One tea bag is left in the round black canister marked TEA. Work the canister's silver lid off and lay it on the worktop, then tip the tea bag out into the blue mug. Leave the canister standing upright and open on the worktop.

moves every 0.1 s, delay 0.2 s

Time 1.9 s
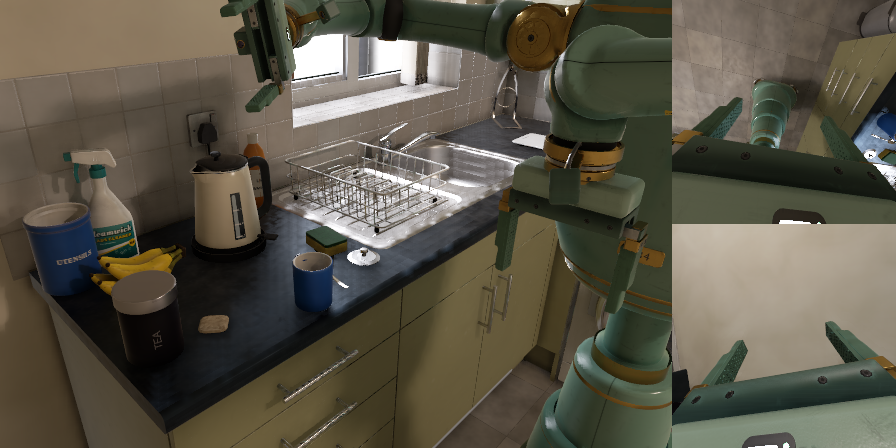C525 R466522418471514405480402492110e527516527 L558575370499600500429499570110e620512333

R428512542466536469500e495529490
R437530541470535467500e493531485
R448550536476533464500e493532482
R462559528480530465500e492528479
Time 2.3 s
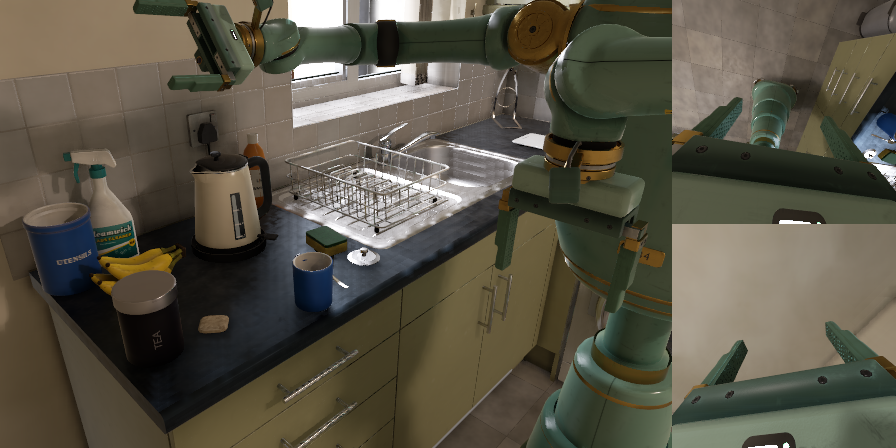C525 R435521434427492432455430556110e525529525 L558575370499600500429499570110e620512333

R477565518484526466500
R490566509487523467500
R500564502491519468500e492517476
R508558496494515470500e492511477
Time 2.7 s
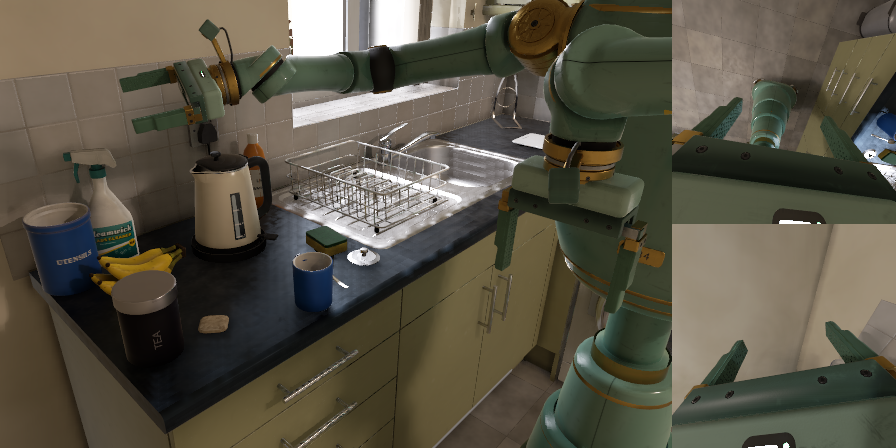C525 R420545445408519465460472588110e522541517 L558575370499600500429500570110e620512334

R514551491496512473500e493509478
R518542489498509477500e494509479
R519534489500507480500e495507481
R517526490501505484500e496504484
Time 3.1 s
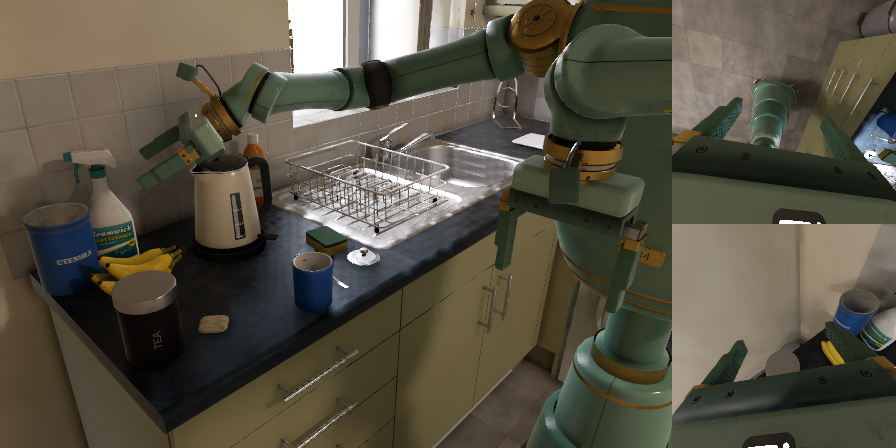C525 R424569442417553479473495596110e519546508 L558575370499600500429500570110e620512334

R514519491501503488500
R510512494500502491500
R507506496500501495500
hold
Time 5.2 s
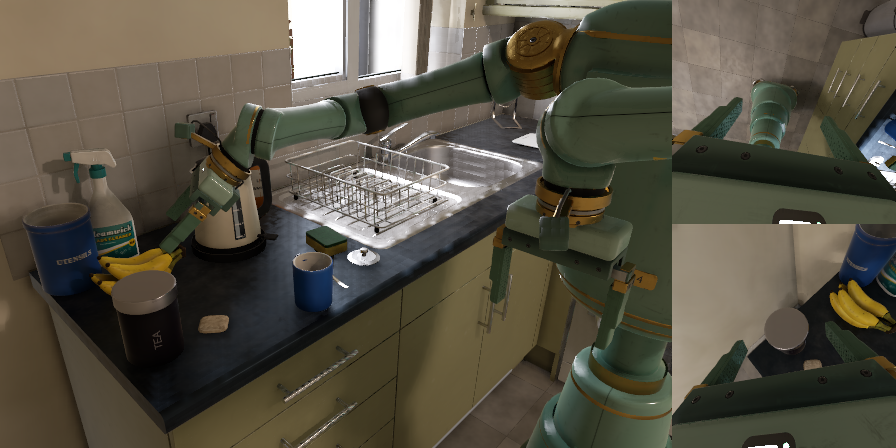C525 R431593438431571485479500598110e516557501 L558587369499600500429500570110e619518334

R500522500e498520501 L500522501e498519499
R500521500500500499500e498520501 L500521500e498518498
R501522500e498520501 L501522500e498518498
R501521500e498520501 L501521500e498518498
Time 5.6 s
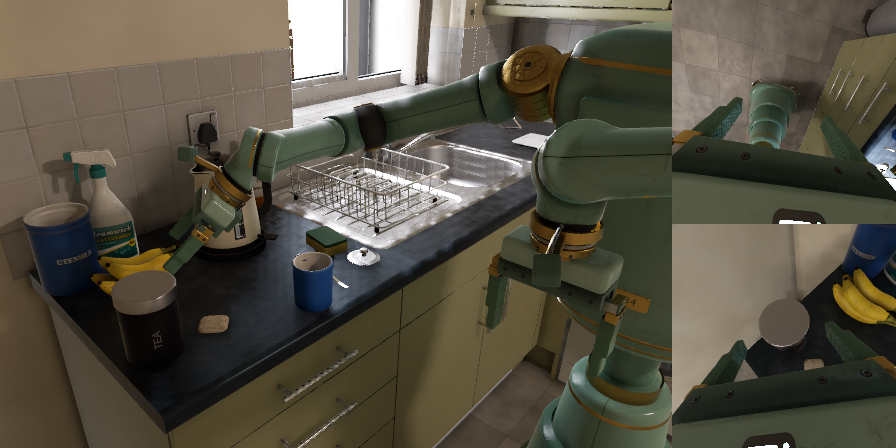C525 R431602438431571485479500598110e516566502 L557597370499600500429500570110e618525333

R501520500e498520502 L501520500e498517498
R500516501e498518503 L500517500e498516498
R500512501e498514503 L500512501e499511499
L501504501
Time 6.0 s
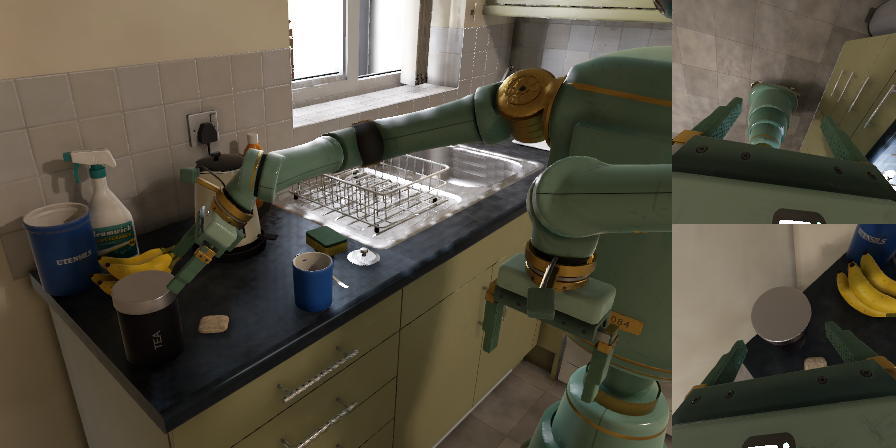C525 R431611438432571485479500598110e515574502 L558606369499600500429500570110e617533332

R501499500500500501500
hold
hold
R500501500
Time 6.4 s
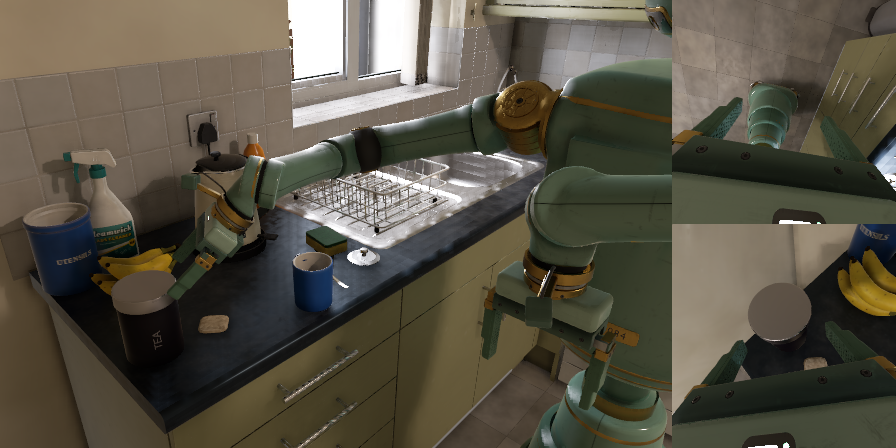C525 R431612438431571485479500598110e514577503 L558607370499600500429499570110e617535332

R499502500
R496505499
R491509497
R485512495
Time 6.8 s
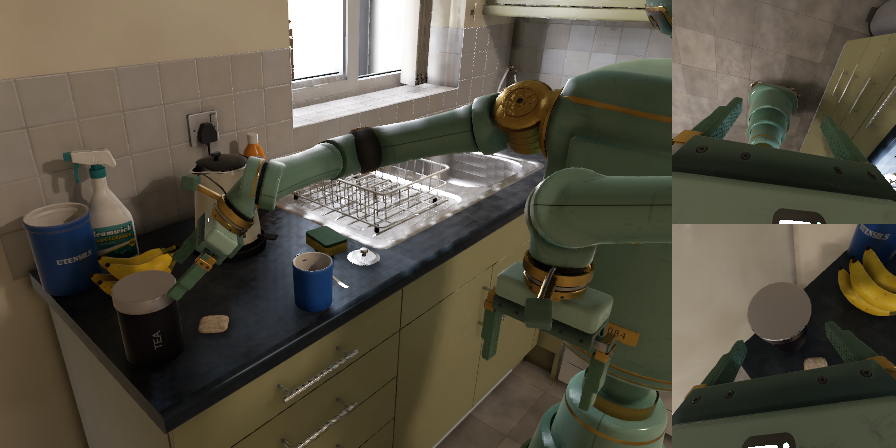C525 R430613438431571485479500598110e514578503 L558608370499600500429500570110e617535332

R481512493
R479508494
R480503495
R484501497
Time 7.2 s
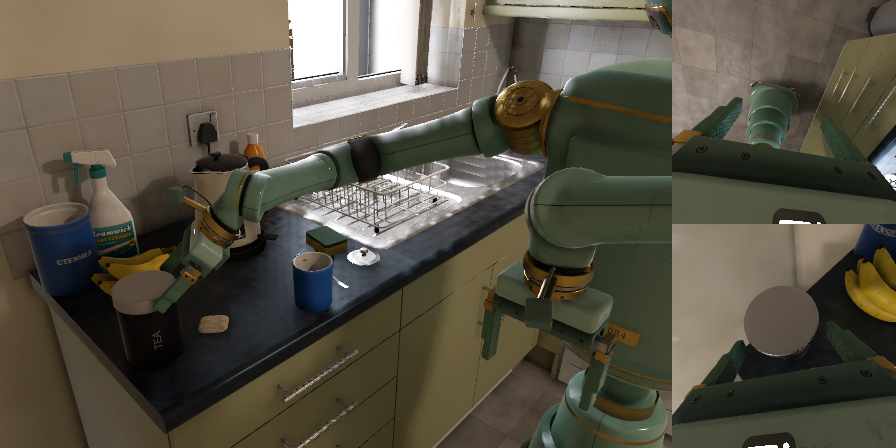C525 R424618436431571485479500598110e513581497 L558608370499600500429500570110e617535332

R489501498
R494500499
hold
hold
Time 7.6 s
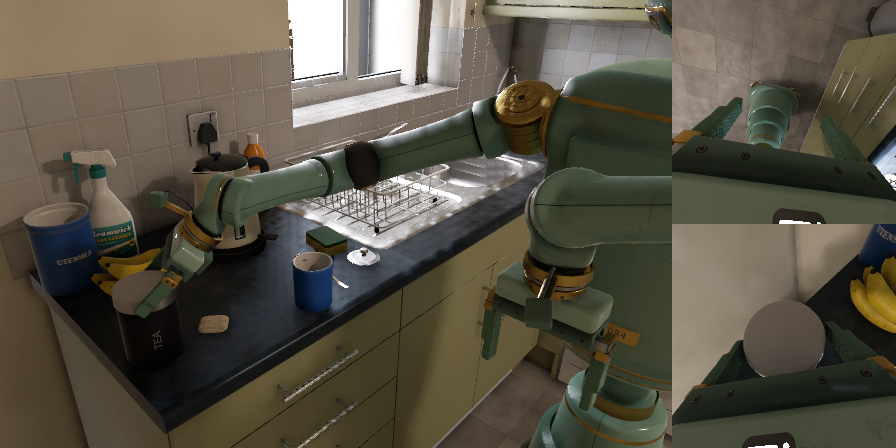C525 R417619435431571485479500598110e511581490 L558608370499600500429500570110e617535332

R501499500500500500460
R501500500500500500460
R500500500500500500490
R500500500500500500490
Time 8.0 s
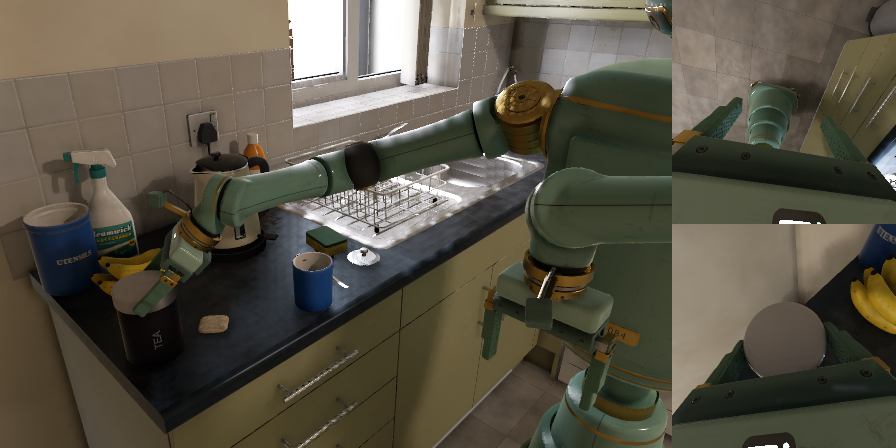C525 R417619434431571485479500598103e511581489 L558608370499600500429500570110e617535332

R500498500500500500490
R500493501
R500486501
R501482501
R502482500
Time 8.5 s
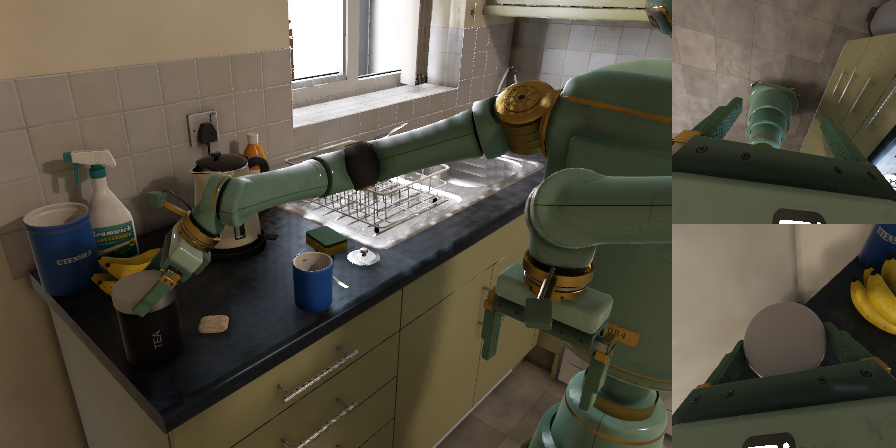C525 R417618435431571485479500598103e511581489 L557608370499600500429500570110e617535332

R501488500
hold
hold
hold
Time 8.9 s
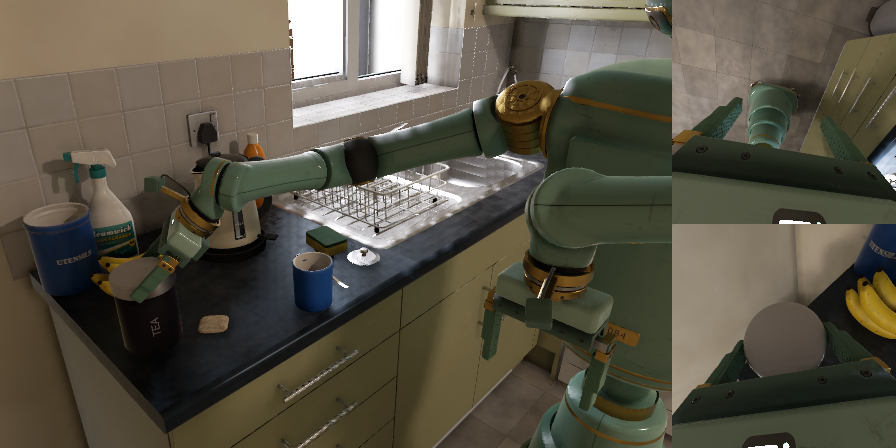C525 R417612435431571485479500598103e510579490 L558608370499600500429500570110e617535332

R507494495500499500500 L495501494497504504500
R514489488500497500500 L488504487493508508500
R524485479500493500500 L482506479490512513500
R532485472500490500500 L477507475488516517500
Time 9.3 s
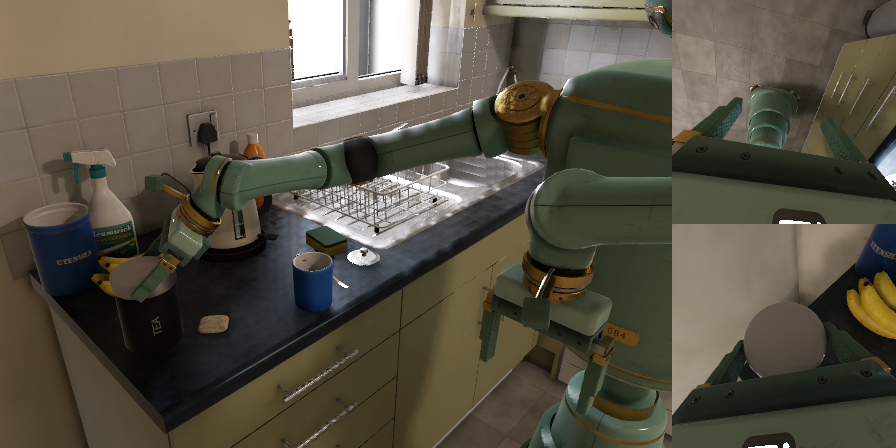C525 R419611433431571485478500598103e510579490 L556608368496600497432499573110e617535332

R538487467499487500500 L473507474487518519500
R540489465499485500500 L471506477487518521500
R542491464500484500500 L470506482488519523500
R542491464500484500500 L470505486490519523500
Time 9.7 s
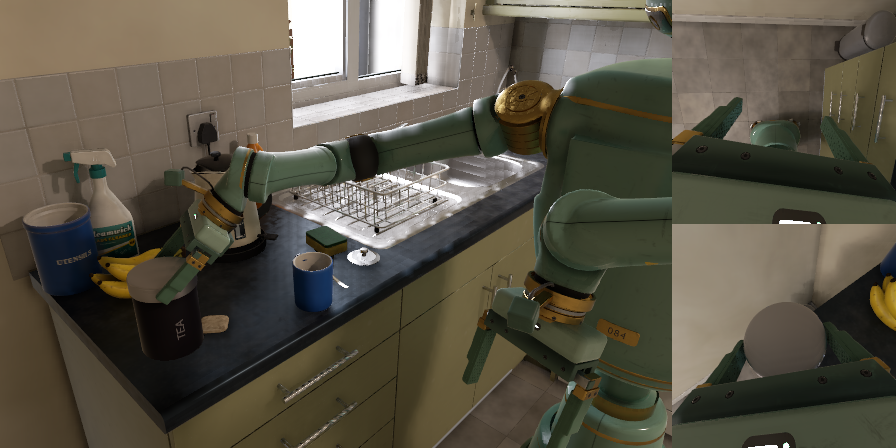C525 R432605421434571474463500593103e511579492 L545611358470594485450498587110e619536330

R542490464500484500500 L471505490492519524500
R541490464500485500500 L471505494493519525500
R542490463500485500500 L471505499495519525500
R540490465500485500500 L472504505497518524500e514552489
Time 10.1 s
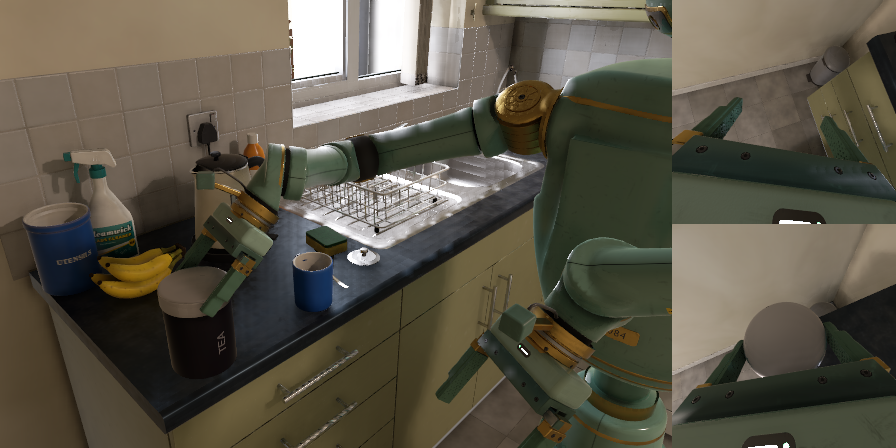C525 R449602406442571461444500583103e511579493 L533614353437577486476498597110e622542326

R532491473500487499500 L478502508499515520500e522579492
R523494482499491500500 L485501506500511515500e527594501
R519495485499493500500 L490502500500507512500e524578509
R517495486500494500500 L491502500500506511500e514546510
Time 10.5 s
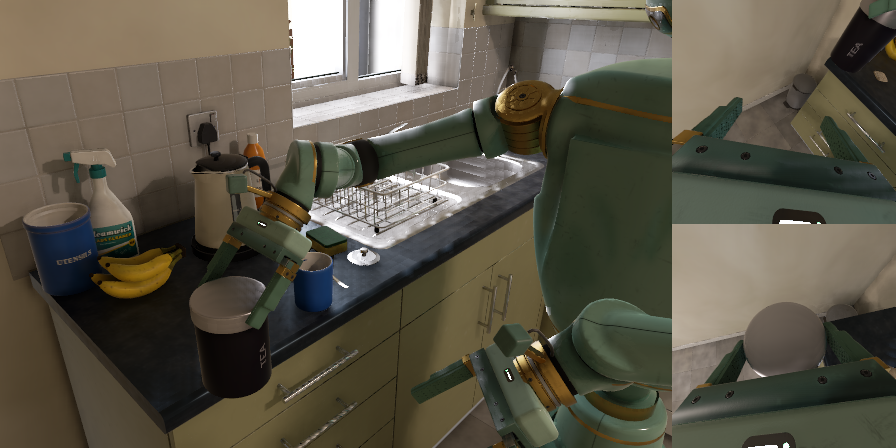C525 R463598393451571450429500571103e510580488 L522615356416555502501498600110e628563321

R519494485500493500500 L489501503500508513500
R528494477500490500500 L482502511502512518500
R536492471500487500500 L478503518504516522500
R539492470500488500500 L477504523506518523500
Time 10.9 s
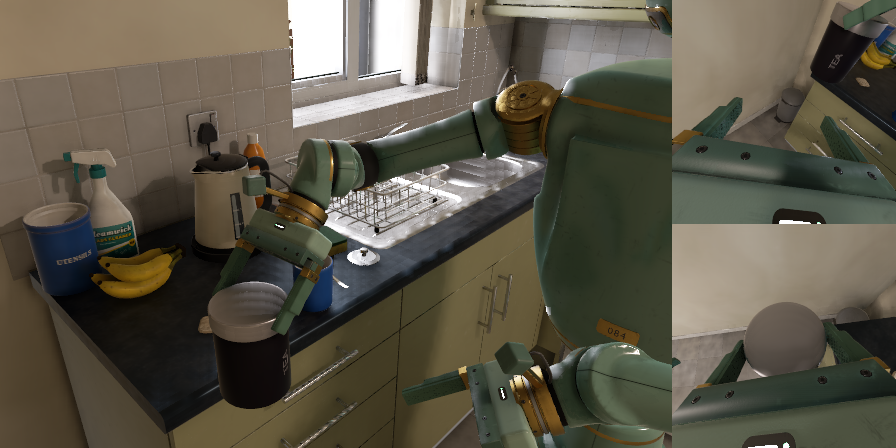C525 R471597386456571445422500563103e510580485 L517616357409540512513499599110e634585324

R537493474499491500500 L479503522506517523500e477510521
R533495481499495500500 L483501519505514519500e475504520
R529497486 L488499513504509514500
R523499490500499500500 L495500508502505506500
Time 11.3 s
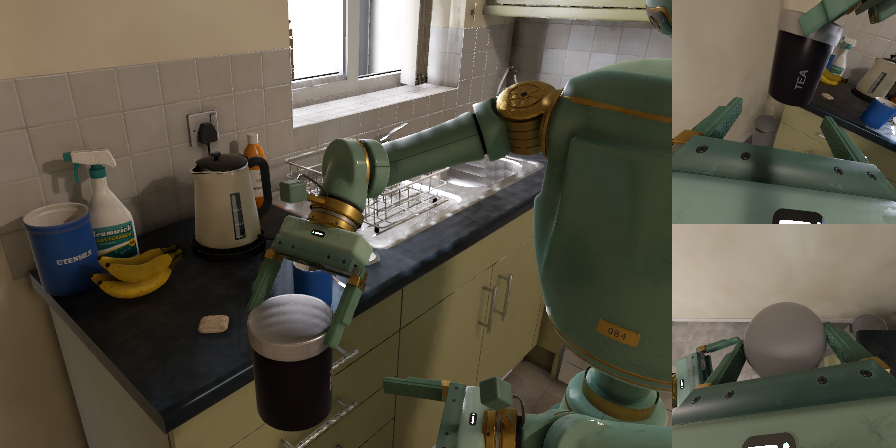C525 R486594374464571439414500551103e509581477 L508618365407509537537499593110e629593332

R517499493 L500500503501502502500
R510498496
hold
hold
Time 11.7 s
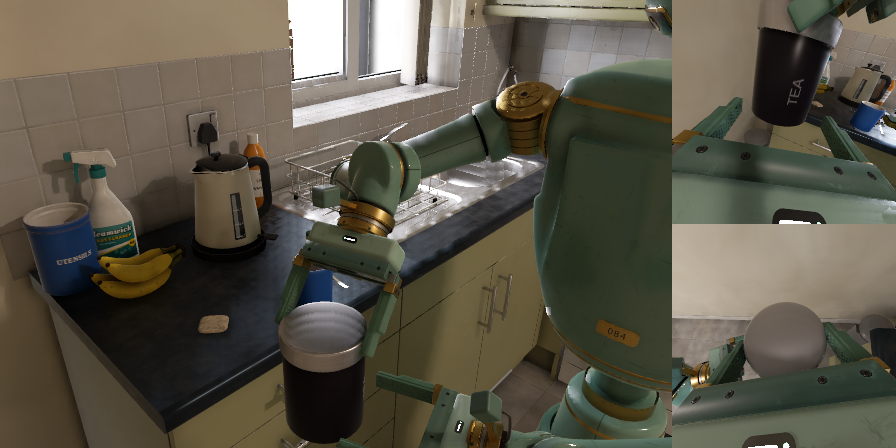C525 R494594370465571439413500550103e510582472 L506618368410500543543500590110e623593337

hold
hold
hold
hold
hold
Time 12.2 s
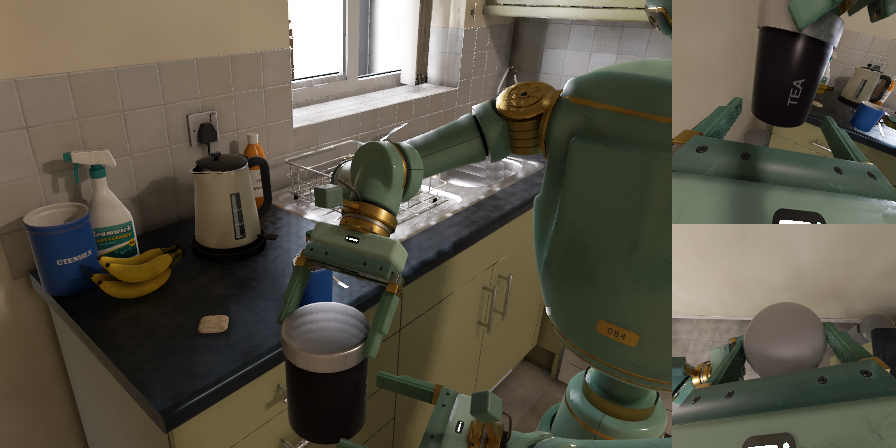C525 R495594370465571439413500550103e510582471 L506618368410500543543499590110e623593337

L496499502
L491499505
L485499508e482494512
L481500509e478492517
L479499509
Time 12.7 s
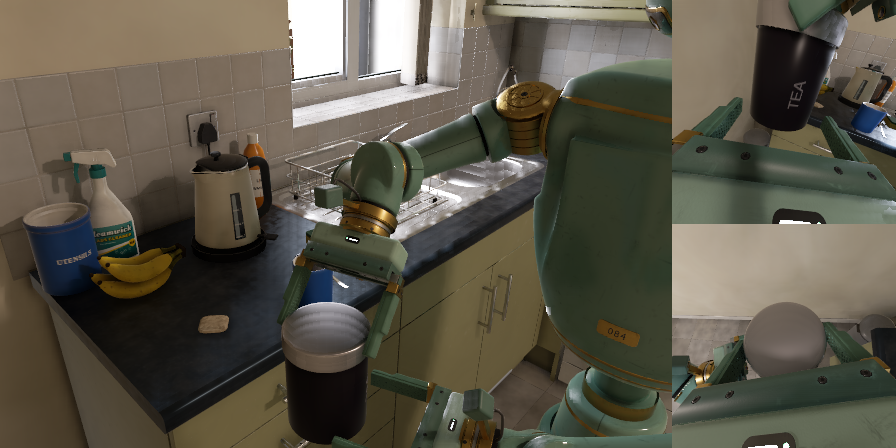C525 R495594370465571439413500550103e510582471 L503618369410500543543499590110e621593338

L479500509
L483500507
L488499505
L493499503
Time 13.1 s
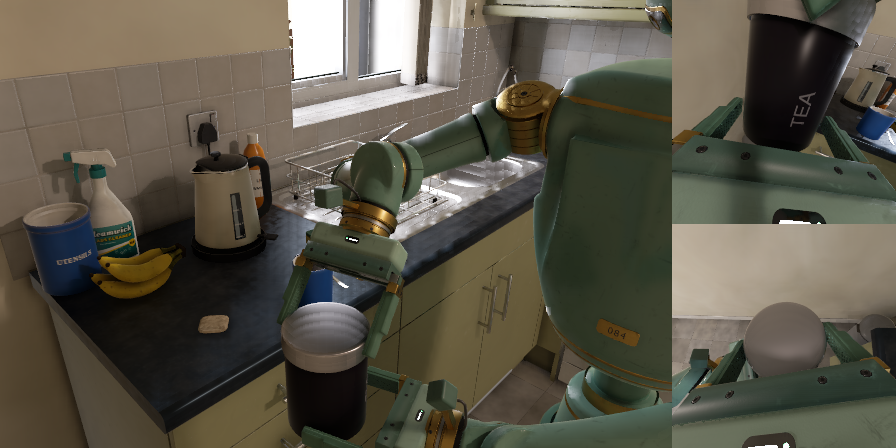C525 R495594370465571439413500550103e510582471 L494618373410499543543499590110e612590347

L498499501
hold
L501499500500500500460
L501499500500500500460
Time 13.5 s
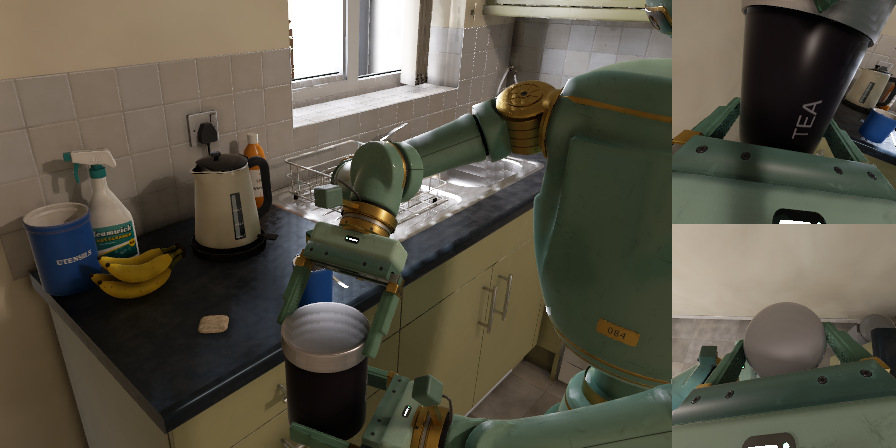C525 R495594370465571439413500550103e510582471 L492618374410500543543499590110e608589352

L500499501500500500460
L500499501500500500490
L501499501500500500490
L501499500500500500490
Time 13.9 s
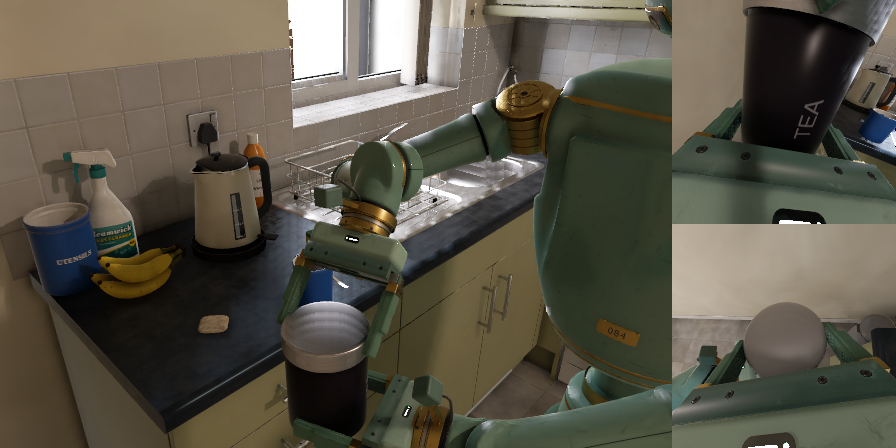C525 R495594370465571439413500550103e510582471 L492618374410500543543499590095e608589351

hold
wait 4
R501497501
R501494501
R501490501
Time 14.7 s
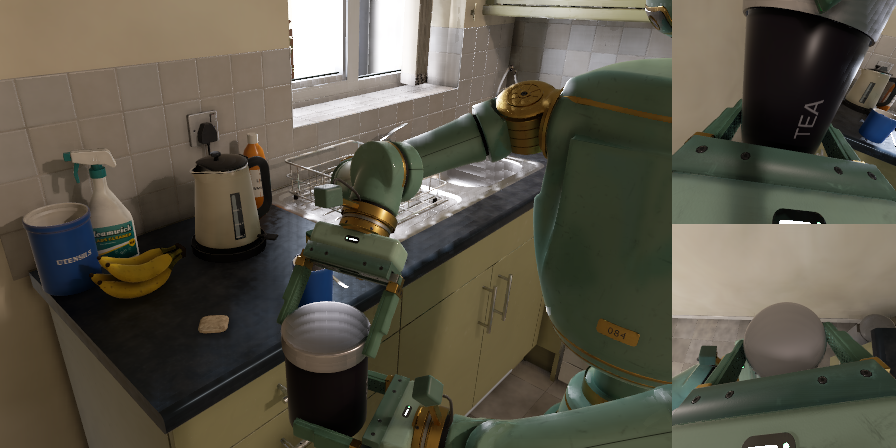C525 R495594370465571439413500550103e510582471 L492618374410500543543499590095e608589351

R501488501
R500485501
R500482500
R500482500
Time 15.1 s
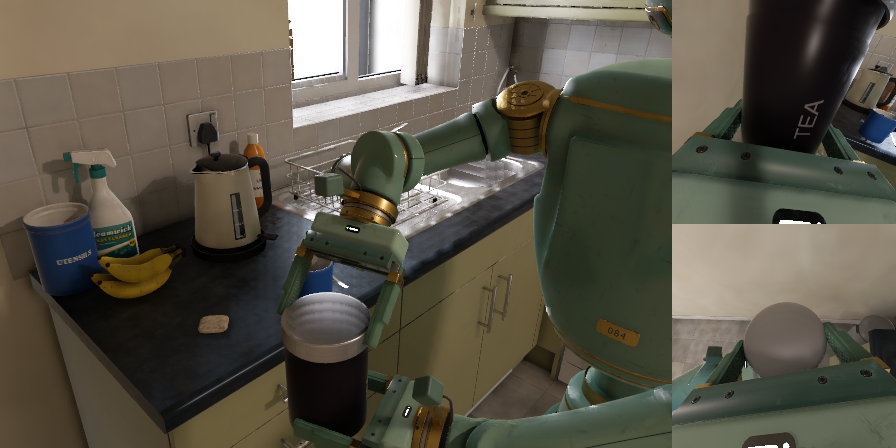C525 R495590370465571439413500550103e509580471 L492618374410500543543499590095e608589351

R501486500
R501492500
hold
hold
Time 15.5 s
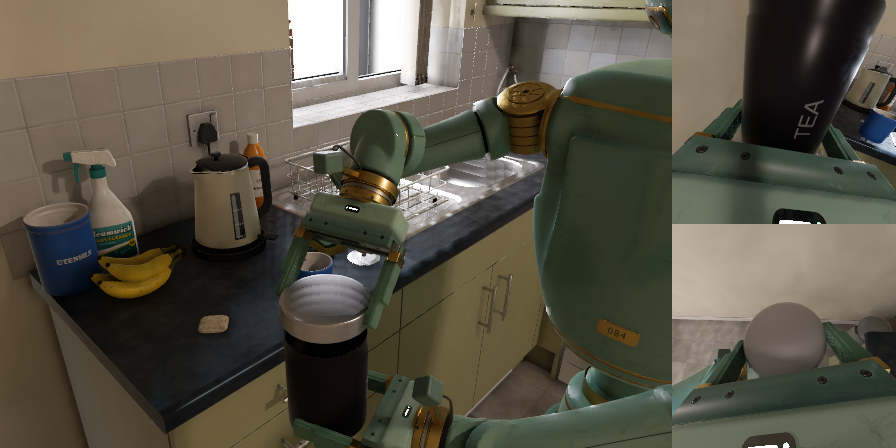C525 R495584370465571439413500550103e508577469 L492618374410500543543499590095e608589351

hold
R493499507500502500500e500502505
R484498514500504500500e500502510
R472497523500506500500
R464496529500507500500
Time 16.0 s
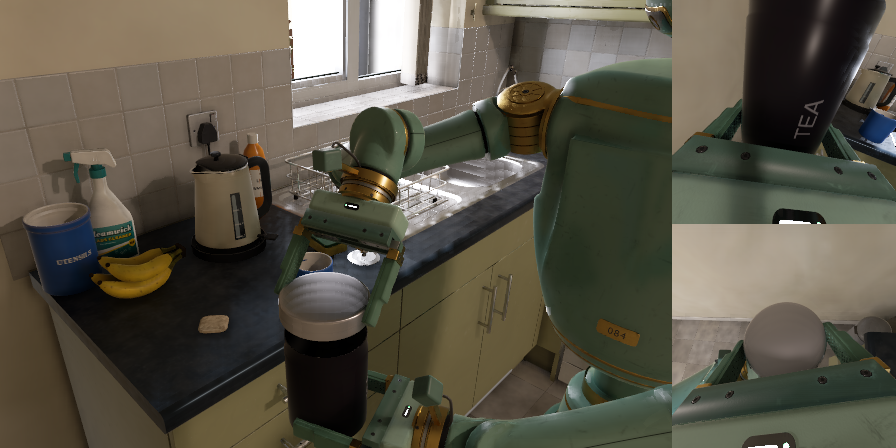C525 R494583371464571439414500551103e508577470 L492618374410500543543499590095e608589351

R461500533500508500500
R461506533500508500500
R464516530500508500500 L501498501503500500500
R467525527500508500500 L501497502506500501500
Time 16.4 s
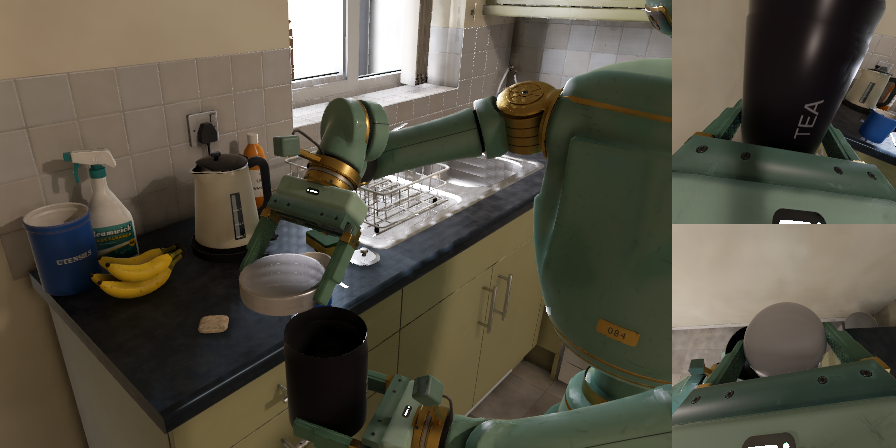C525 R478583384458571443420500560103e508575482 L492618374410500543543499590095e608589351

R470533524500508501500 L500496503509500501500
R471537523500508501500 L500495503511500500500
R472538523500508500500 L501494504513500500500
R473538523500508500500 L501494503513500501500
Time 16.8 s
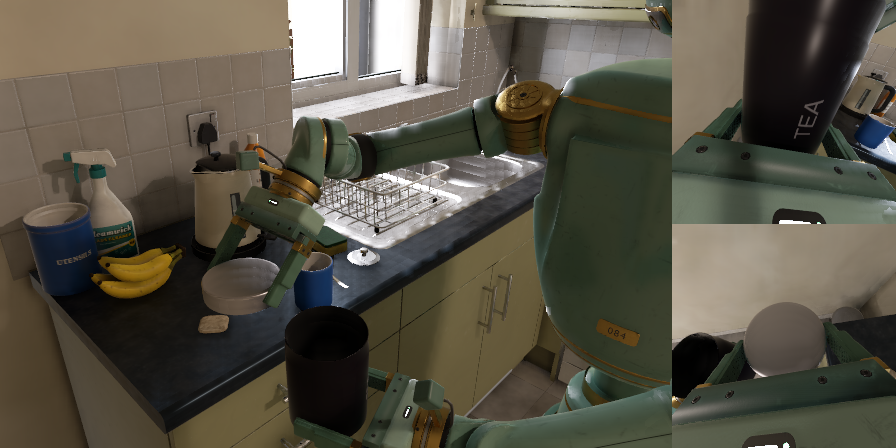C525 R466592394453571448426501567103e510577489 L492617374410496543543493590095e608590352

R473538523500508501500 L501493503513500501500
R473538523500508501500 L500494503513500501500
R472539523500508500500 L501494504514500500500
R472538523500507500500 L501494504513500500500
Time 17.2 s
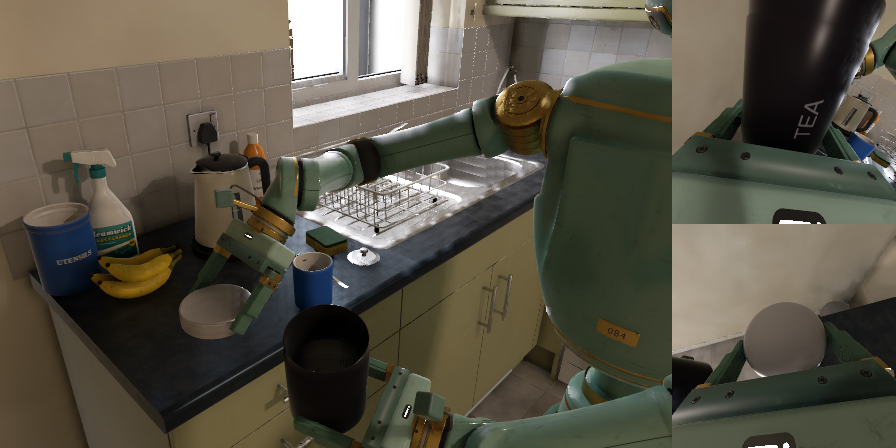C525 R454609404447571453434500575103e513581495 L492615375410488541543476587095e608592354

R473538523500507500500 L500494502513500501500
R474538522500507500500 L500494503512500501500
R477537520500506501500 L501495502510500501500
R482535516500504501500 L501496502507500500500
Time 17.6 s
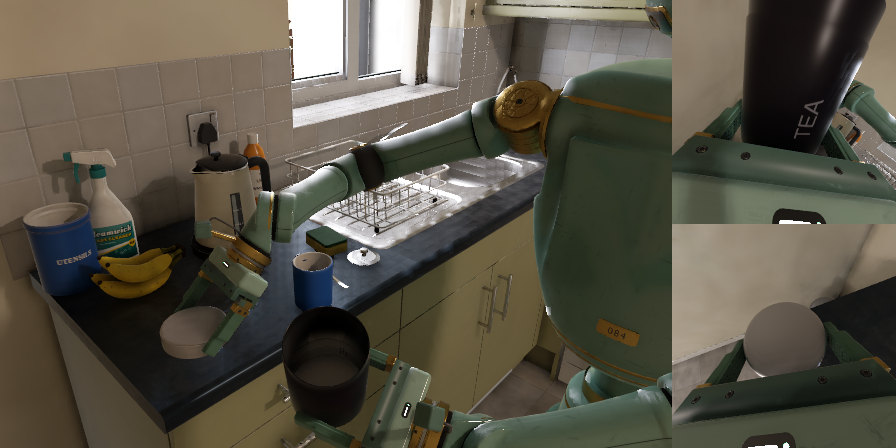C525 R440627415442571460443500582103e515586495 L492613377410479538543458580095e608594358

R489531510 L501497501504500500500
R495527505
R499520502
R500512501
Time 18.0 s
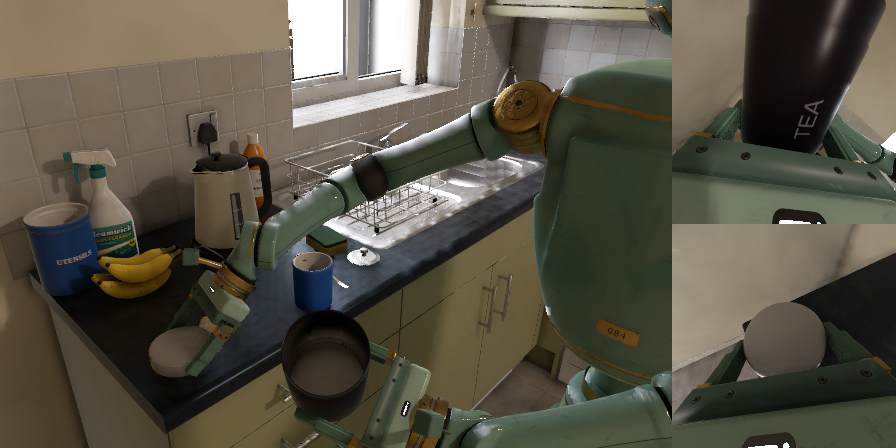C525 R434640420440571463447500585103e516589494 L492611377410476536543451576095e608595358

R501505500
hold
hold
R500500500500500499514 L501500499497500500500
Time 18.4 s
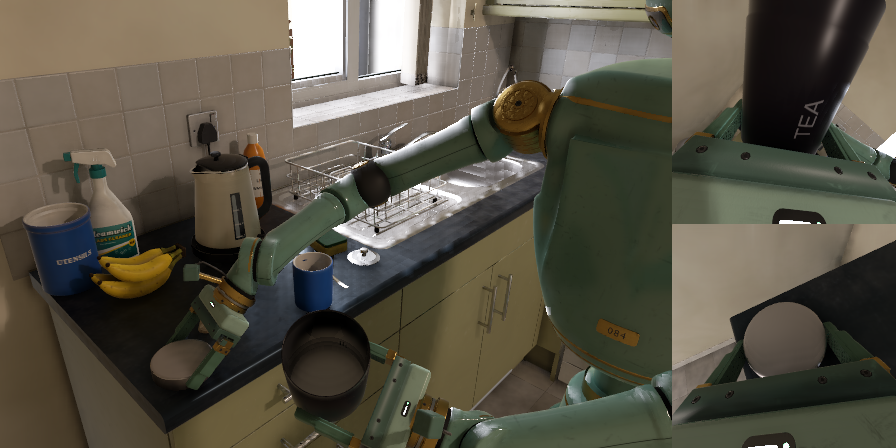C525 R433646421440571463447500585103e517592492 L492611377410476536543451576095e608595358

R500499500 L501502499494500500500
R501494500 L500503498491500500500
R501486500 L500504498489500500500
R500476500 L500504497487500500500
